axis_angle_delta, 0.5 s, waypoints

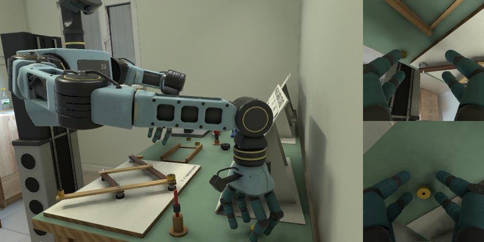R 603 -325 14, 0 0 -100, -71 71 0, 35, tips 19 -26 131, 19 26 131, -19 25 131, -19 -25 131. L 285 87 78, -32 -20 -93, 53 -85 0, 60, tips 19 38 131, 19 -38 131, -19 -37 132, -19 38 131. Base. Camera 585 -805 326, -22 96 -20, 98 21 -5

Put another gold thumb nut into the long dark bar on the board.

right position: 0.0 0.0 -0.6; gripper: 3.5; thumb: 0.0 0.0 0.0; index: 0.0 0.0 0.0; middle: 0.0 0.0 0.0; ring: 0.0 0.0 0.0
left position: 0.0 0.0 0.0; gripper: 6.0; thumb: 0.0 0.0 0.0; index: 0.0 0.0 0.0; ring: 0.0 0.0 0.0
base: 0.0 0.0 0.0
